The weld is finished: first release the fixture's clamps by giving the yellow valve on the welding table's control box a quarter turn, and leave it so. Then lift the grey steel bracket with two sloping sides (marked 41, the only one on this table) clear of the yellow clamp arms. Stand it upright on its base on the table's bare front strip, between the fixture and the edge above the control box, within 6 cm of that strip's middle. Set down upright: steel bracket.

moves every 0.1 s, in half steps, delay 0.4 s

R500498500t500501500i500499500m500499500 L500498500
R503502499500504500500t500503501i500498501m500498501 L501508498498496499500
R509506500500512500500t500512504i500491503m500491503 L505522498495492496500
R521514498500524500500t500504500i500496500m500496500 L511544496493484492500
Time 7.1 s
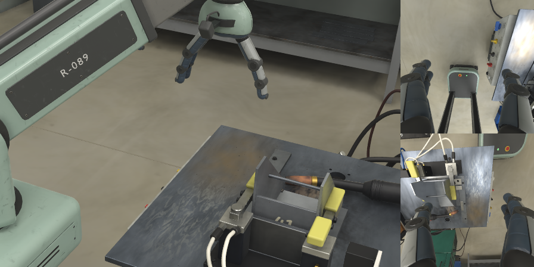C530 R514615497499600499410500543126t500425646i512574647m488574647e495563484 L455631585499600499591501458126t500575645i512426647m488426647e438575568

R530520496500536500500t500503499i500497499m500497499 L514564493490476489500
R537526497500546500500t500506497i500493498m500493498 L520580489489472486500
R539528496500548500500t500508499i500491499m500491499 L523586488487468485500
R541528497500550500500t500509499i500490499m500490499 L523590488486468483500
R541528497500550500500t500507500i500490500m500490500 L525592489486468483500
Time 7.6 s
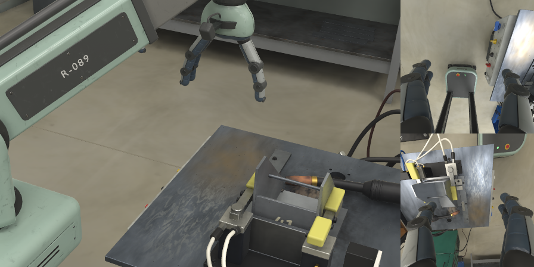C530 R516616497499600499413499550118t500433647i512567648m488567648e497565483 L456636585501600497593497463126t500575645i512426647m488426647e438580569

R539528496500550500500t500506500i500489500m500489500 L525592489486468483500
R539528496501550498500t500506500i500494500m500494500 L525590489485468484500
R539528496501550498500t500506500i500489500m500489500 L525590489485468484500
R539528496501550498500t500507500i500494500m500494500 L525590489485468484500
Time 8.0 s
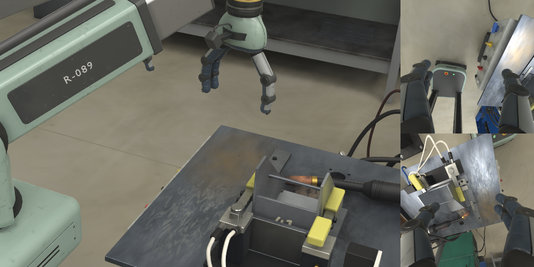C530 R522621496498600499430499572098t500441646i512557647m488557647e504568483 L461650583511599490597487481126t500575645i512426647m488426647e436593571

R541528497500548500500t500508500i500488500m500488500 L525590489486468483500
R541528497498548499500t500508500i500489500m500489500 L523590488486468483500
R541528497498550499500t500508500i500488500m500488500 L521590488485468484500
R539528496500550500500t500508500i500495500m500495500 L521590488485468484500
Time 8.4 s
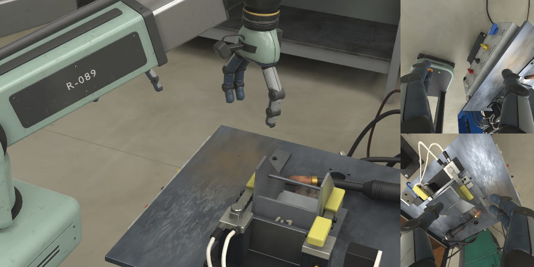C530 R528625495498600500451499587083t500448646i512548647m488548647e508571483 L465664581521597485598479498126t500575645i512426647m488426647e435604571

R539528496500550500500t500511500i500495500m500495500 L523590488487468485500
R541528497500548500500t500503499i500497499m500497499 L524590487488466483500
R541528497500550500500t500511498i500488498m500488498 L524590487488466483500
R541526497501550498500t500505500i500498500m500498500 L524590487485468484500
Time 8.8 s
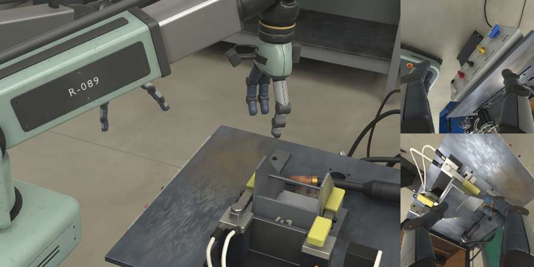C530 R535631495498600500477500597061t500457646i512535647m488535647e514575483 L469679579532593482594471518126t500575645i512426647m488426647e432619571

R539526496501550498500t500511498i500493499m500493499 L523590488485468484500
R539526496501548498500t500500501i500504501m500504501 L523590488485468484500
R535524496500544500500 L520580489487470485500
R530520496500536500500i500504501m500504501 L518566490490476489500
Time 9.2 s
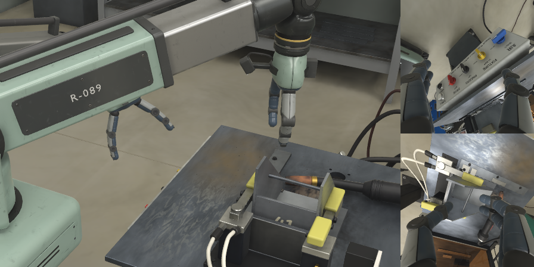C530 R542636494498600500505500600046t500466645i512529646m488529646e521579483 L474694577544588482586465537126t500575645i512426647m488426647e430634569

R519512498500524500500 L512544492493484492500
R509506500
L501508498499496497500
hold
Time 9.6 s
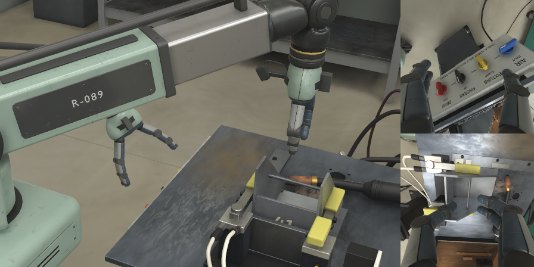C530 R549641493498600501535500593041t500471645i512528647m488528647e528583482 L479710575555582484573462557126t500575645i512426647m488426647e429653567

hold
hold
hold
hold
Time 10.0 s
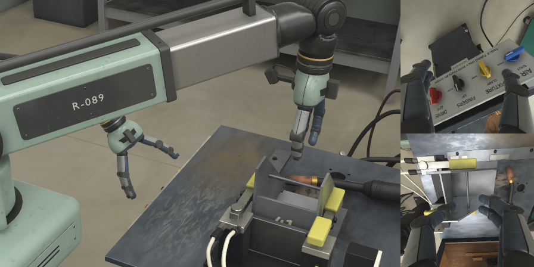C530 R551642493498600501543500590042t500470646i512529647m488529647e529584482 L480714575558580485569461562126t500575645i512426647m488426647e428656566

R498496499
R498496499500502500500 L500496500
hold
hold
R499496502
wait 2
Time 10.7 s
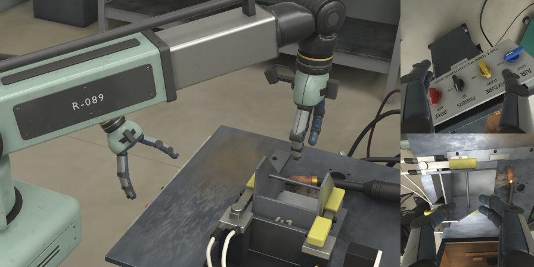C530 R551642493499600501543499590042t500470646i512529647m488529647e529584482 L480714575558580485569461562126t500575645i512426647m488426647e428656566

L507510494
L519528482
L529540474
L530538472
L521526472
R498498499 L508510473
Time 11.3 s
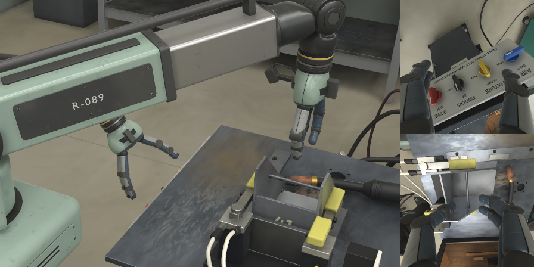C530 R551642493498600501543499590042t500470646i512529647m488529647e529584482 L480714575558580485569461562126t500575645i512426647m488426647e428656565

L496498474
L490492474
L489494471
L486498472t500498501
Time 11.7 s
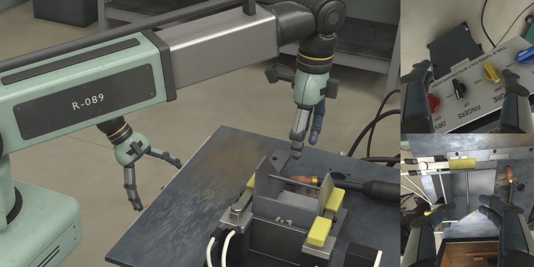C530 R551642493498600501543499590042t500470646i512529647m488529647e529584482 L485720570558580485569461562126t500575645i512426647m488426647e433661562

L487506475
L488512477t500497501
L491514485
Lt500496502
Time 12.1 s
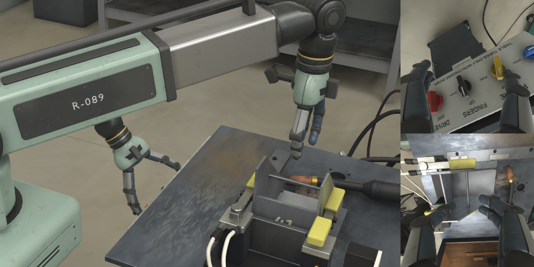C530 R551642493498600501543499590042t500470646i512529647m488529647e529584482 L484720566559580485568461562126t500577645i512426647m488426647e432661558

hold
L498500499t500496502
Lt500495502
hold
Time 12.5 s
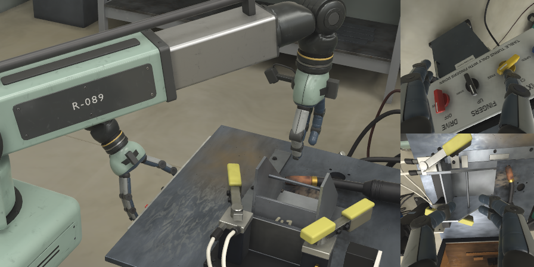C530 R551642493498600501543499590042t500470646i512529647m488529647e529584482 L482722562559580485568461562126t500576645i512426647m488426647e430662555

R499502502t500502500i500499500m500499500 L497498501
R499520502498498499500t500501500 L492494503t500495502
R498540504 L479486508t500494502
R498566504 L459470519
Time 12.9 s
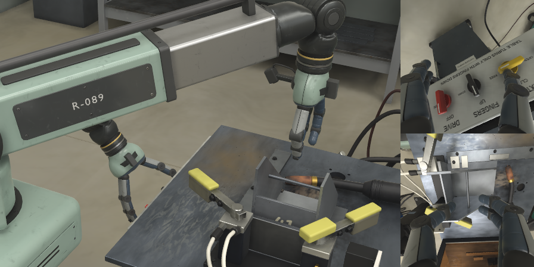C530 R551642493498600501543499590042t500470646i512529647m488529647e529584482 L482722562559580486568461561126t500577645i512426647m488426647e429663554

R499580502t500501500i500499500m500499500 L441454528
R500588500t500506499i500496499m500496499 L429442536t500501499
R500584500501500498500t500505500i500495500m500495500 L424438536t500503499
R500570500t500508498i500493499m500493499 L428442533t500504499
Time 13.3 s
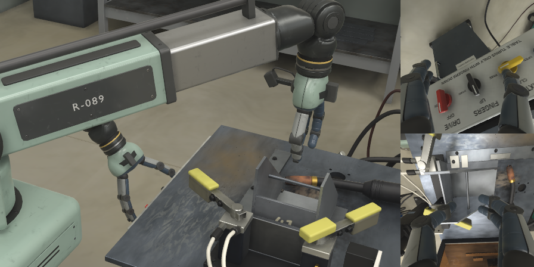C530 R551645493499600501543500590040t500471646i512528647m488528647e529586483 L481721562559580486568461561126t500574646i512426647m488426647e428662554

R498552499t500516494i500487496m500487496 L435450528
R498534499t500504500i500496500m500496500 L452464520
R498518499t500500502i500498501m500498501 L467476516
Rt500498503i500500502m500500502 L481486507
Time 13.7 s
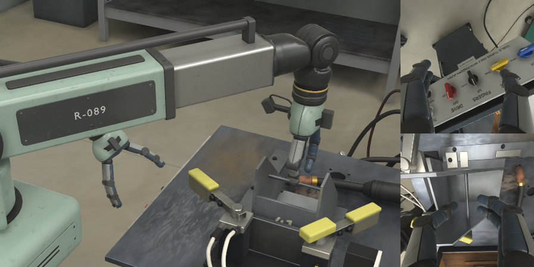C530 R551659493499600500543500590033t500475645i512525646m488525646e529598483 L471713567559580485568461562126t500572646i512426647m488426647e419655558

Rt500502501i500497501m500497501
Rt500505499i500496499m500496499
Rt500514494i500489496m500489496
R499500502t500503500i500496500m500496500
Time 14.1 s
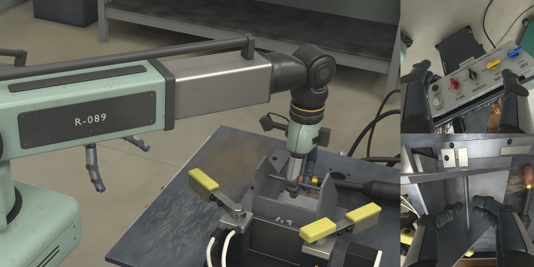C530 R551666493499600501543500590018t500483644i512518646m488518646e528604483 L462706571559580485569461562126t500575646i512426647m488426647e411649561

Rt500500502
Rt500496503i500503502m500503502
R500498500t500510496i500492497m500492497
Rt500501500i500499500m500499500
